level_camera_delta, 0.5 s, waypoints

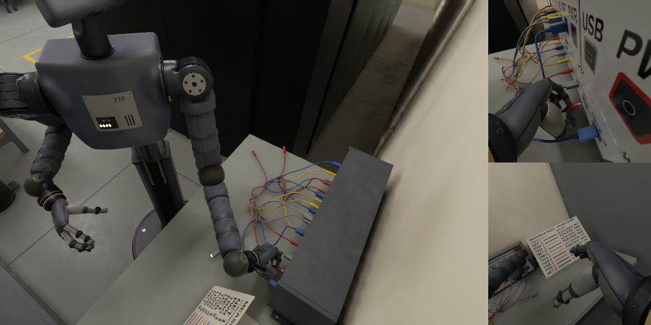R -412 737 353, 89 46 -3, 7 -20 -98, 96, tips 15 -12 123, 21 106 124, 4 106 125, -13 107 122, -28 104 102. L 140 936 301, 41 89 -22, -48 0 -88, 0, tips 17 -35 106, 19 -55 109, 7 -46 62, -10 -44 55, -22 -43 50. Base. Camera 979, 2 77 64, 100 -3 0

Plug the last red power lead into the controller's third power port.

R501500500500500500500t500500500i500500500m500500500r500500500l500500500 L508500496500500500501t502488494i502513492m500500500r500500499l500500500 B500500500
